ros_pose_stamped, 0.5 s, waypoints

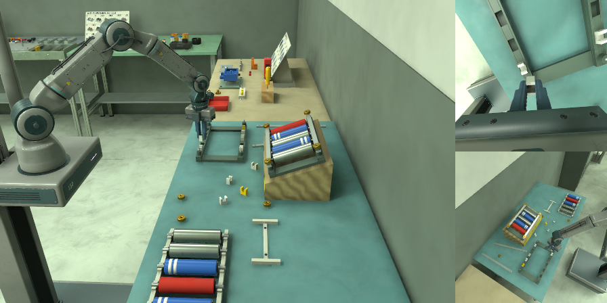R 543 342 951, 0 0 -100, 95 -30 0, 13. Base. Camera 782 -1127 1637, -8 89 -46, 100 8 -3
pose: {position: {x: 0.5429, y: 0.3424, z: 0.9513}, orientation: {x: 0.807, y: 0.590, z: 0.000, w: 0.002}}
gripper: {position: 0.0135}
base: {forward: 0.0000, left: 0.0000, turn_left: 0.000}

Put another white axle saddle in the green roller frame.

pose: {position: {x: 0.5303, y: 0.4144, z: 0.9094}, orientation: {x: 0.715, y: 0.699, z: 0.001, w: 0.001}}
gripper: {position: 0.0072}
